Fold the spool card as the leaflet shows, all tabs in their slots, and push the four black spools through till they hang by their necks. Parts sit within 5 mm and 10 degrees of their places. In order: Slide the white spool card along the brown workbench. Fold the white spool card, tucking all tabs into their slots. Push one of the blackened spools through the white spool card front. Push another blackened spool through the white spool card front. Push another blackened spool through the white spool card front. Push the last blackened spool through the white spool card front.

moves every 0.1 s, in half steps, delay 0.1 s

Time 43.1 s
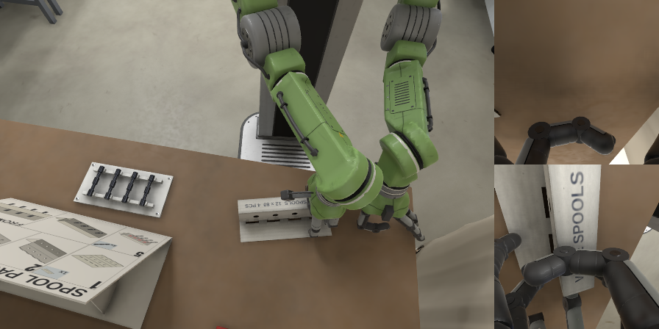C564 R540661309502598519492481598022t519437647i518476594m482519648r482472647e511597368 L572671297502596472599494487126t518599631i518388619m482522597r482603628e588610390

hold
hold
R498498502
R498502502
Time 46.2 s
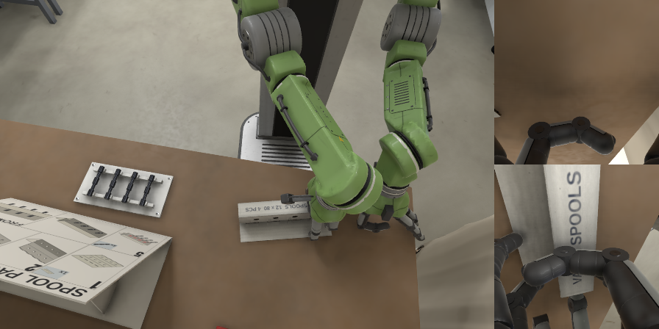C564 R540662307502598519492481598021t519438647i518475594m482519648r482472647e511597367 L571670297502596472599494487126t518599631i518388619m482522597r482603628e587610390

hold
R498500500
R498496498
R498492498
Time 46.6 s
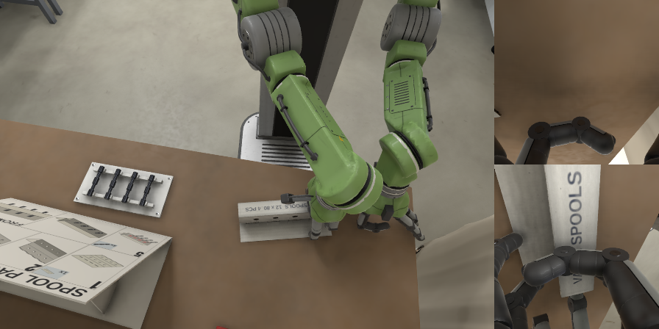C564 R540662307502598519492481598021t519438647i518475594m482519648r482472647e511597367 L571670297502596472599494487126t518599631i518388619m482522597r482603628e587610390

R498490498
R500492498
hold
hold
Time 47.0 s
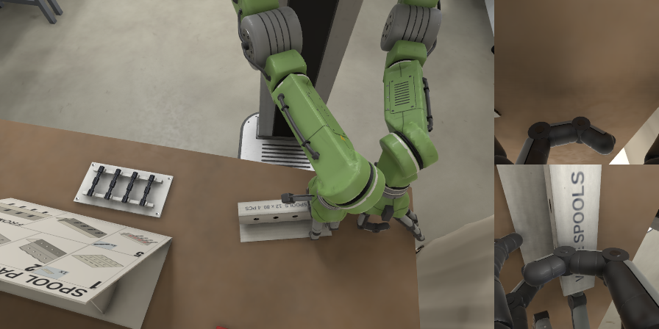C564 R540661307502598519492481598021t519438647i518475594m482521649r482472647e511596367 L571671297502596472599494487126t518599631i518388619m482522597r482603628e588610390

R498498508
R498498514
hold
R498500504
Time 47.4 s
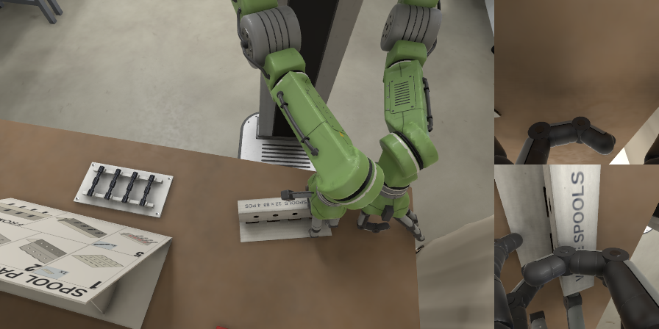C564 R540660308502598519492481598021t519438647i518475594m482520649r482472647e511597368 L571671297502596472599494487126t518599631i518388619m482522597r482603628e588610390

R498504502
R498508502
R498510502
R498510502
